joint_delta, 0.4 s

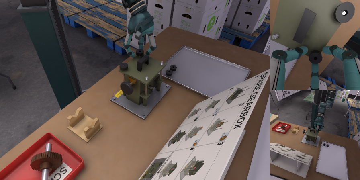R joints 60 -4 111 8 -68 168, 264 -289 163, 0 0 -100, -67 74 0, 42, tips 0 -29 152, 25 15 152, -26 15 152. Torso joints 817. Base. Camera 120 -893 571, 14 69 -70, 98 -19 1

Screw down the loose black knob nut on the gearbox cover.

R522502497572479391504t500498500i501501500m499500500 B500500500
